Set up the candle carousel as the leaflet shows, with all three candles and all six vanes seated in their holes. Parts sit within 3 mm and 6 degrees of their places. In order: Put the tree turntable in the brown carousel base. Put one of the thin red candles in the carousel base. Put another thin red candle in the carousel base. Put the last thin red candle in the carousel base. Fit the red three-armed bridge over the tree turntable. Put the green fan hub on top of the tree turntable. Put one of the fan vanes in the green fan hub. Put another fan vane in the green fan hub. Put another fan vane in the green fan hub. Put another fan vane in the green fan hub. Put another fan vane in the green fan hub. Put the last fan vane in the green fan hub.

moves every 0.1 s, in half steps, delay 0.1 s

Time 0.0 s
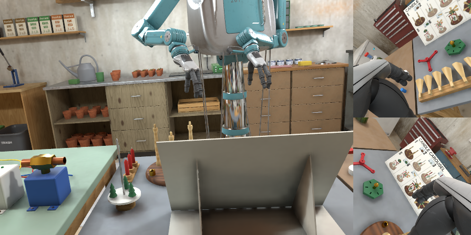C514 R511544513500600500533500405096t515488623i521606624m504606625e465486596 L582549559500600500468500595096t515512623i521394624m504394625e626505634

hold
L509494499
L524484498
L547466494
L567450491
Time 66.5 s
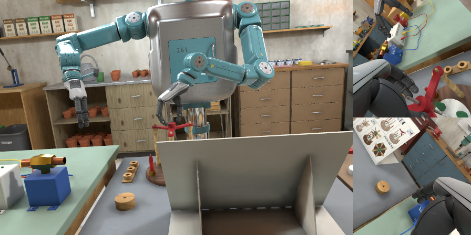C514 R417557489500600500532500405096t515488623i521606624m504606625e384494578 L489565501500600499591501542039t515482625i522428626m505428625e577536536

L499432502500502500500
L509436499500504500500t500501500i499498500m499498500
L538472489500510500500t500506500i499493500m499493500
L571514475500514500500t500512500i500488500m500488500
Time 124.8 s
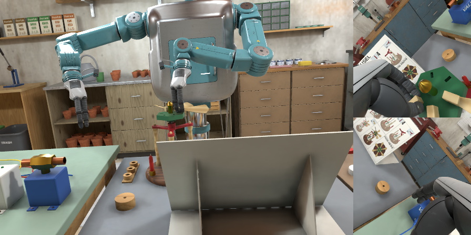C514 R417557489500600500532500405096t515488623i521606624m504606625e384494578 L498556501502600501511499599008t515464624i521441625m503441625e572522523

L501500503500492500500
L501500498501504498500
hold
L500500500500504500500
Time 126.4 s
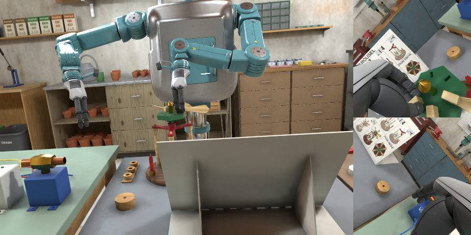C514 R417557489500600500532500405096t515488623i521606624m504606625e384494578 L498556501502600501504499600009t514465624i521441625m504440625e571522524

Lt500502500i500497500m500497500
Lt500504500
L500496500i500498500
L500482500t501503500m500499500
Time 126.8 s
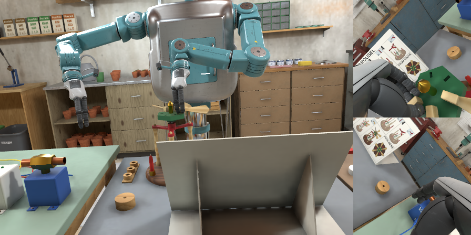C514 R417557489500600500532500405096t515488623i521606624m504606625e384494578 L498556501502600501504499600016t514468624i521437625m504437625e571522524

L498464499
L497442501500508500500i500499500e497466480
L499424502500516500500e507442464
L510418502500526500500e524432460
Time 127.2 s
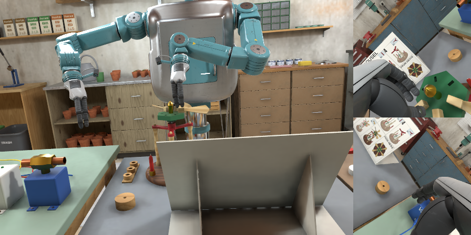C514 R417557489500600500532500405096t515488623i521606624m504606625e384493578 L498549501502600501506499600020t515471624i521436625m504436625e570519522

L522428504500534500500e541446470
L550466515500538500500e574478489
L577508522500538500500
L593536526502536501500
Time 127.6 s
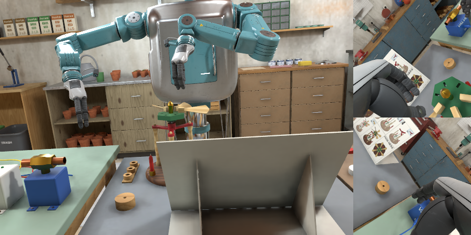C514 R417557489500600500532500405096t515488623i521606624m504606625e384493578 L503535503502600500529500596020t515471624i521435625m504436625e579508516

L597546526502536501500
L599550526502536501500
L598548528500536500500
L596550528500536500500e633476580
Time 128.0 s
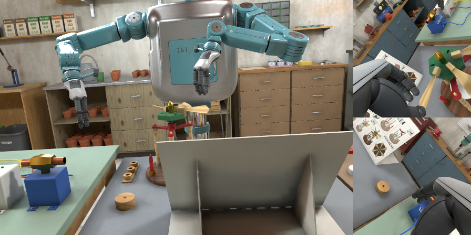C514 R417557489500600500532500405096t515488623i521606624m504606625e384494578 L523544508501600499553500585020t515471624i521435625m504436625e608512525

L597552526503536499500
L598550524503536499500
L595548525502536501500
L595548527499536502500
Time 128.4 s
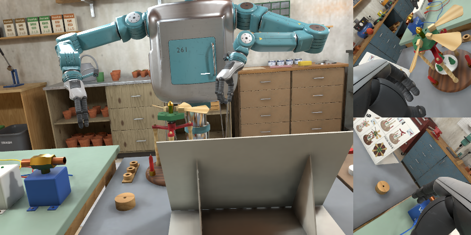C514 R417557489500600500532500405096t515488623i521606624m504606625e384494578 L544555514501600500574499567020t515471624i521435625m504436625e634505543

L595548527500538500500
L596546528502538501500
L596544528502536501500
L596546528500536500500
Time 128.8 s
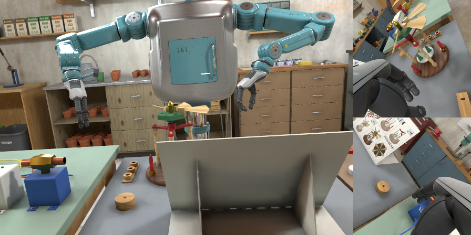C514 R417557489500600500532500405096t515488623i521606624m504606625e384494578 L564565520501600500589499545020t515471624i521435625m504436625e647494561

L592550528500538500500
L578562525500538500500
L561576521500540500500
L536590513500540500500
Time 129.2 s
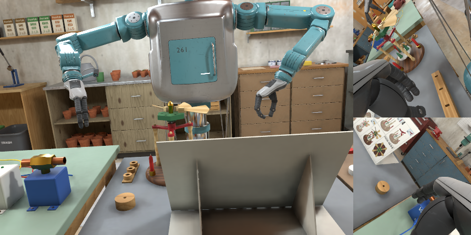C514 R417557489500600500532500405096t515488623i521606624m504606625e384494578 L583576526500600500598500521020t515471624i521435625m504436625e650488569

L514596507500536500500
L502578501500524500500
L501552498500512500500
L500526500
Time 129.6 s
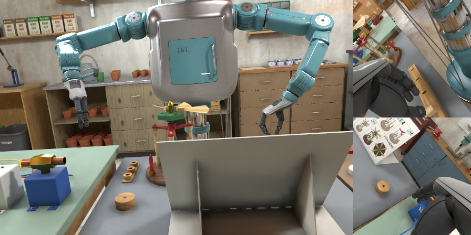C514 R417557489500600500532500405096t515488623i521606624m504606625e384494578 L588594528499600500600501497020t515471624i521435625m504436625e647498563

hold
hold
hold
L501516496e494504487
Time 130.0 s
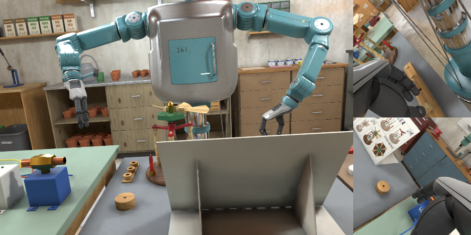C514 R417557489500600500532500405096t515488623i522606624m504606625e384494578 L588598528500600500600500495020t515471624i521435625m504436625e646501562

L502534494501502498500e487518482
L500542494e484526485
L500538496t500498500i500502500m500502500e486526491
L501526498t500496500i500504500m500504500e491516495
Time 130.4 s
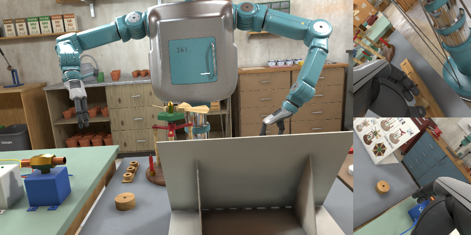C514 R417557489500600500532500405096t515488623i521606624m504606625e384493578 L588603527500600500600500494020t515471624i521435625m504436625e643504559

L503512499t500496500
Lt500496500i500504500m500504500
L500502500t500496500i500504500m500502500
Li500499500m500499500
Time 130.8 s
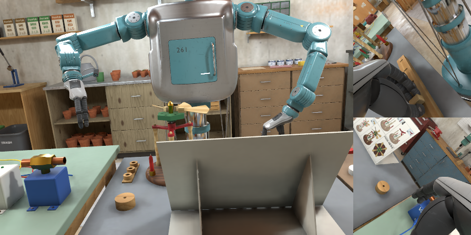C514 R417557489500600500532500405096t515488623i521606624m504606625e384493578 L588607527500600500600500494012t515466624i521439625m504439625e642506558

Lt500496500
Lt500498499i500503499m500502500
L500498500t500495498i499508498m500504499
L500488500t501493497i499510497m500506498
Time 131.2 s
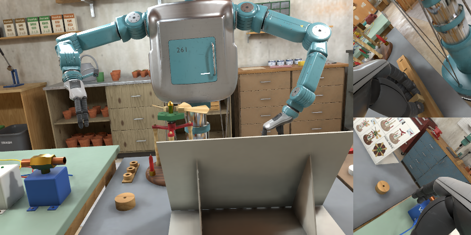C514 R417557489500600500532500405096t515488623i521606624m504606625e384493578 L588607527500600500600500494010t515463624i521439625m504438625e642506558

L502476501t501492497i499507498m500504498
L504462500t501491497
L503452499
L498454499
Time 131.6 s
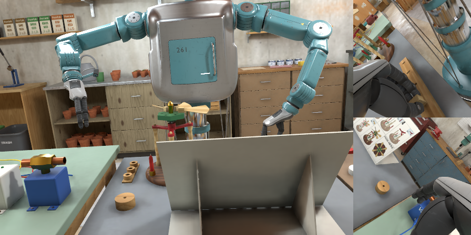C514 R417557489500600500532500405096t515488623i521606624m504606625e384494578 L589602527501600500600499494008t515464624i521441625m504441625e644503560

L497464501
L499480502
hold
hold
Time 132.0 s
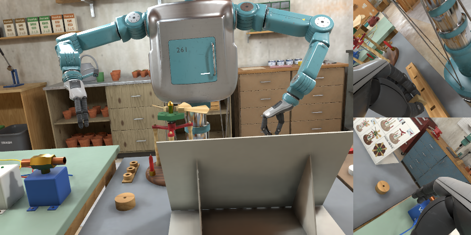C514 R417557489500600500532500405096t515488623i521606624m504606625e384493578 L589595527501600500600499494008t515464624i521441625m504441625e646499562

hold
hold
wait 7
L497482497500498500500
L490462492498494499500
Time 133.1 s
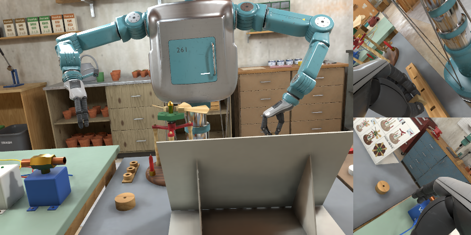C514 R417557489500600500532500405096t515488623i521606624m504606625e384494578 L588594527500600500600500494008t515464624i521441625m504441625e646499562

L467450473497492501500
L444448456499490502500
L429446445500488500500
L424446441500488500500e480500450
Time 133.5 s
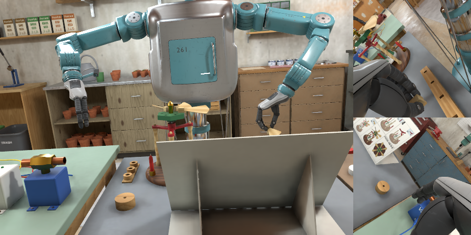C514 R417557489500600500532500405096t515488623i522606624m504606625e384493578 L580584520500600499600500501008t515464624i521441625m504441625e646496560

L424444440500488500500
L424444440500488500500
L423444439497488501500
L420444440497488501500
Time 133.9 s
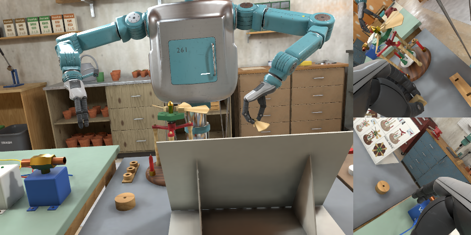C514 R417557489500600500532500405096t515488623i522606624m504606625e384494578 L564572507501600499600500509008t515464624i521441625m504441625e641497549

L417446448500486500500t500492497m500502499
L414446457500486500500
L409446468498488499500
L406444478497488501500
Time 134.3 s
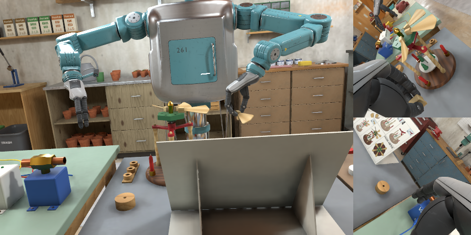C514 R417557489500600500532500405096t515488623i522606624m504606625e384494578 L546561497501600499598499519008t515464623i521441625m504441625e632497536

L404444488497488501500e438484443
L405444497500488500500e437482446
L405446503500488500500
L403448502497486501500
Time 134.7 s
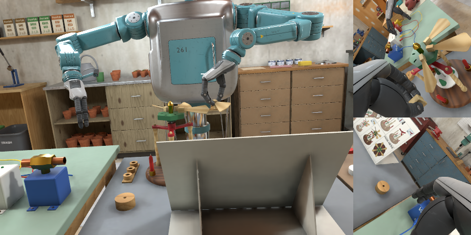C514 R417557489500600500532500405096t515488623i521606624m504606625e384494578 L526549494501600498596499527008t515464623i521441625m504440625e619495524

L403448502497488501500
L401446501499488502500
L399456501500486500500
L404474498498486499500e404484472
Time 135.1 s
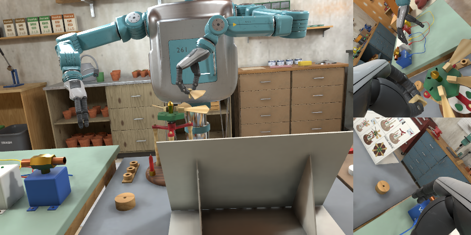C514 R417557489500600500532500405096t515488623i521606624m504606625e384494578 L505538495501600497593500536008t515464623i521441625m504440625e602492515

L439524498498486499500e438508488
L477566500497488501500e478532502
L499572502e496542509
L502550501499498502500
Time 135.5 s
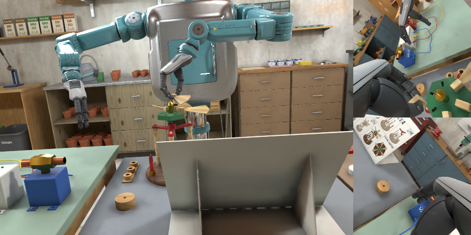C514 R417557489500600500532500405096t515488623i521606624m504606625e384494578 L494544495502600497590500544008t515464623i521441625m504440625e588494512

L500526500
L500508500
hold
L502500501
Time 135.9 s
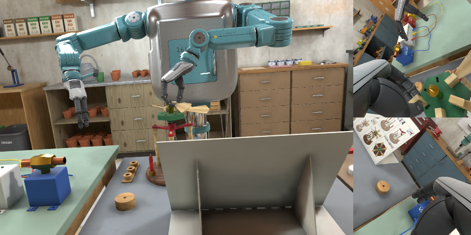C514 R417557489500600500532500405096t515488623i521606624m504606625e384493578 L494549495502600497589500545008t515464623i521441625m504440625e588498513

hold
hold
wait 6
L503508499499496504500
L503514499495494509500
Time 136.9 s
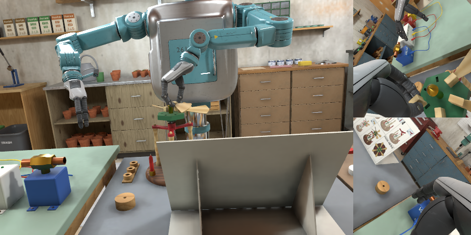C514 R417557489500600500532500405096t515488623i521606624m504606625e384493578 L495549495501600497589500545008t515464623i521441625m504440625e588498513

L503514499495496507500
L500510500
L498510499
L500510500
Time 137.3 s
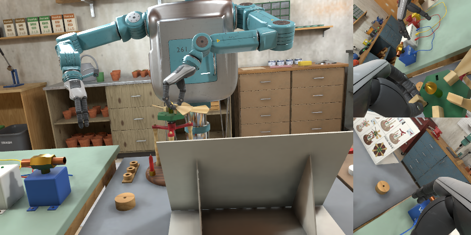C514 R417557489500600500532500405096t515488623i521606624m504606625e384493578 L495552494498600494588505547008t515464623i521441625m504440625e590501514

L501508498
hold
hold
L499500502
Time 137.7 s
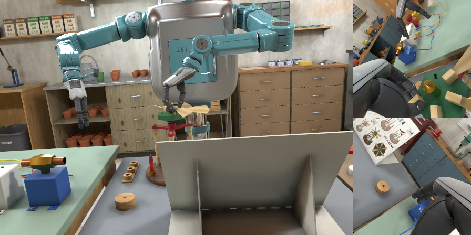C514 R417557489500600500532500405096t515488623i521606624m504606625e384493578 L495553494498600494588505547008t515464623i521441625m504440625e590502514

hold
hold
hold
hold
hold
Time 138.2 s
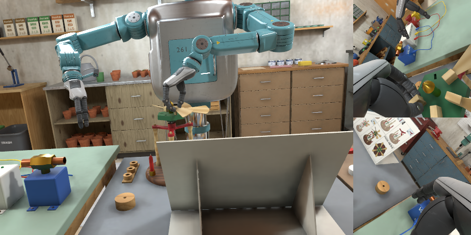C514 R417557489500600500532500405096t515488623i521606624m504606625e384493578 L495553494498600494588505547008t515464623i521441625m504440625e590502515

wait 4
L498506499500498500500
L499512497
L498514499
L498510499503500499500
L498506499
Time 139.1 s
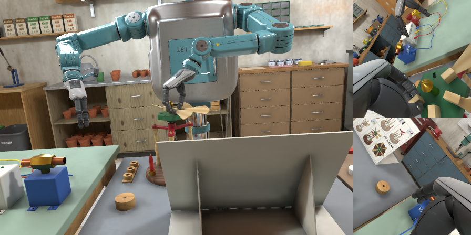C514 R417557489500600500532500405096t515488623i521606624m504606625e384493578 L495555494498600494588505548008t515464623i521441625m504440625e590503515

hold
L500502500
hold
Lt501493498i500507498m500504499
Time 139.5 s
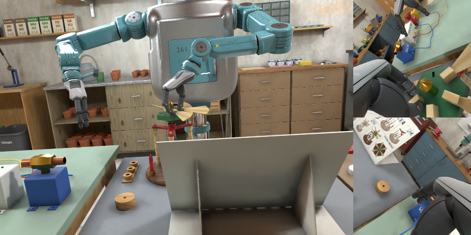C514 R417557489500600500532500405096t515488623i521606624m504606625e384493578 L494556494498600495588504548008t515464623i521441625m504440625e589503515

hold
hold
hold
hold
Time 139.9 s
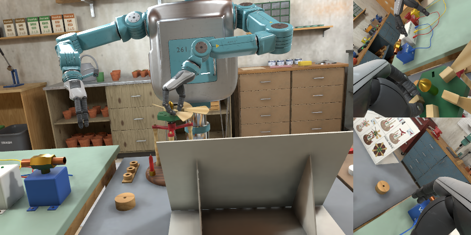C514 R417557489500600500532500405096t515488623i521606624m504606625e384493578 L494556494498600495588504548008t515464624i521442625m504441625e589503515

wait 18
Lt500494499i500504499m500502499
L500502500t500498500i500502500m500501500
Lt500500499i500499500m500499500
Lt500501500i500499500
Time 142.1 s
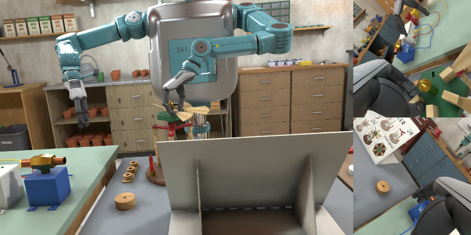C514 R417557489500600500532500405096t515488623i521606624m504606625e384493578 L494556494498600495588504548009t514465624i521442625m503441625e589503515

Lt500502500i500498500m500498500
Lt500502500i500497500m500497500
Lt500503500i500496500m500497500
L500498500t500502500
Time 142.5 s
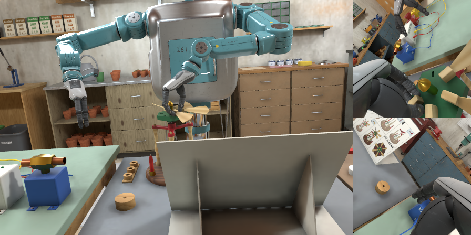C514 R417557489500600500532500405096t515488623i522606624m504606625e384493578 L494556494498600495588504548014t514467624i521439625m503438625e589503515

L501484498i500497500
L501466498i500499500m500499500
L503446499t501501500i500499500m500499500
L511438500500504500500t501502500
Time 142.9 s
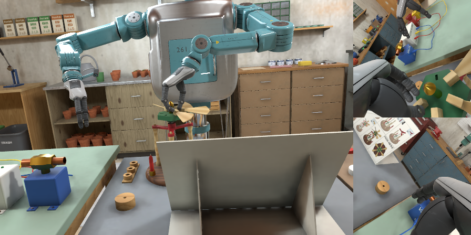C514 R417557489500600500532500405096t515488623i522606624m504606625e384493578 L495552494498600495588504548018t514469624i521436625m503437625e589502514

L543462499500510500500m501499500e545468500
L580498498501512498500e578482514
L601522497503512499500e592494528
L603528498503512499500
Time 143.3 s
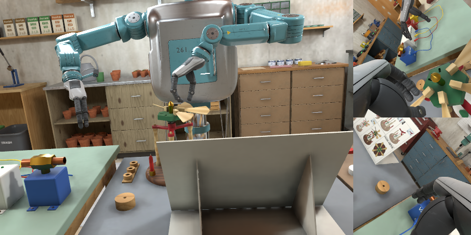C514 R417557489500600500532500405096t515488623i521606624m504606625e384494578 L506546493498600495591503542020t515471624i521436625m504436625e598496515

L603528498503512499500
L603528498503512499500
L603530498502512501500
L604532501500512500500
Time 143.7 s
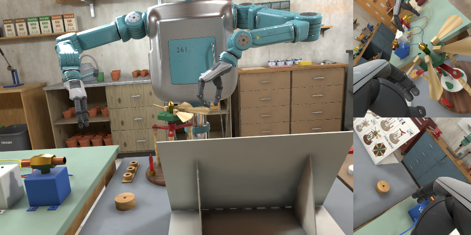C514 R417557489500600500532500405096t515488623i521606624m504606625e384493578 L528552493498600497594503534020t515471624i521436625m504435625e618495524

L602532506501512498500
L598532511501512498500
L597534519503512499500
L598536528503512499500e549488557
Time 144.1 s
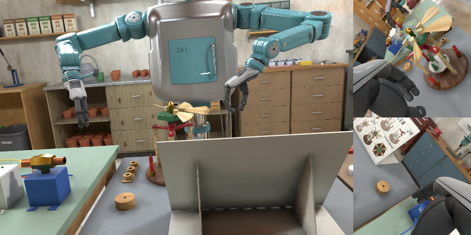C514 R417557489500600500532500405096t515488623i521606624m504606625e384493578 L549559495498600497597503526020t515471624i521436625m504435625e632495536

L594532540501512498500
L589528546501512498500
L587528552501512498500
L587528554501514498500
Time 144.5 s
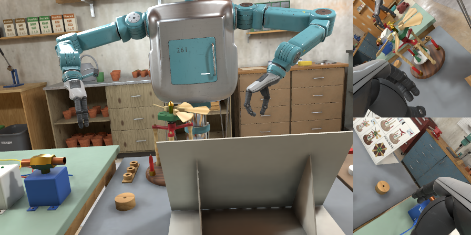C514 R417557489500600500532500405096t515488623i521606624m504606625e384494578 L569565504498600498598502518020t515471624i521436625m504435625e642492549

L586530556503514499500
L586532556503512499500
L585532558501512498500
L583534559501512498500
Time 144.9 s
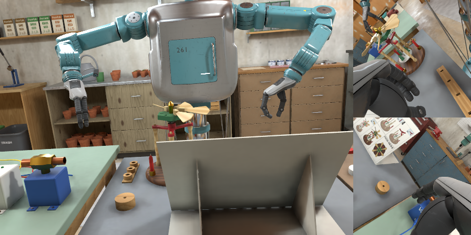C514 R417557489500600500532500405096t515488623i522606624m504606625e384494578 L587572516499600499600501509020t515471624i521436625m504435625e649489563

L573552551501514498500
L558572539503514499500
L533588521503514499500
L512592509501512498500
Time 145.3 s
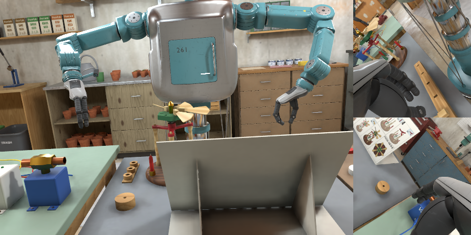C514 R417557489500600500532500405096t515488623i521606624m504606625e384494578 L601584526499600500600501499020t515471624i521436625m504435625e650488569

L499574502
L497548501499504497500e486524474
L498524499e492512486
Le498504495
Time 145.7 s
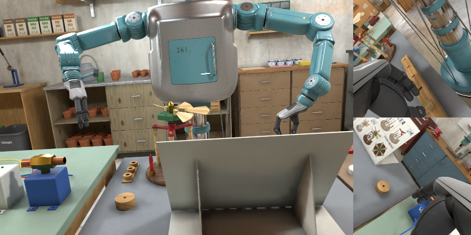C514 R417557489500600500532500405096t515488623i521606624m504606625e384494578 L602598526500600500600500494020t515471624i521436625m504435625e647496563

hold
hold
hold
L499516502500498500500
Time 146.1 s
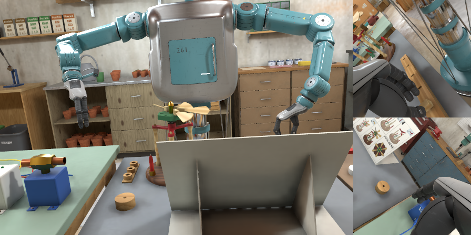C514 R417557489500600500532500405096t515488623i522606624m504606625e384494578 L602598526500600500600500494020t515471624i521436625m504435625e647497562

L497532503
L497538503
L497534501t500498500i500503500m500502500
L499522502t500496500i500505500m500504500
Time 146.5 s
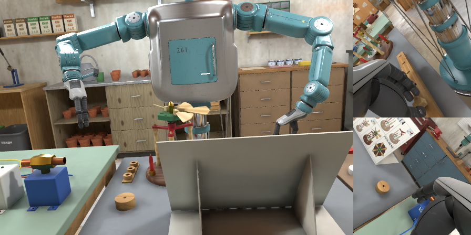C514 R417557489500600500532500405096t515488623i521606624m504606625e384494578 L601604526500600500600500495020t515471624i521436625m504436625e645500561

L499510502i500505500m500504500
L500504500t500497500i500505500m500505500
Lt500497500i500505500m500505500
Lt500497500i500501499m500505500
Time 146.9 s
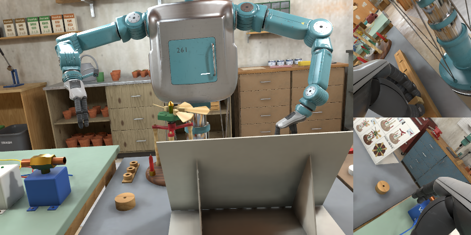C514 R417557489500600500532500405096t515488623i521606624m504606625e384494578 L601607527500600500600500495011t515467624i521441626m504441625e644502560

Lt500501500i500502499m500501500
Lt500497499i500504499m500501499
L502498501t501493498i500507498m500502498
L500488500t501490497i499508497m500503498
L500474500t501491497
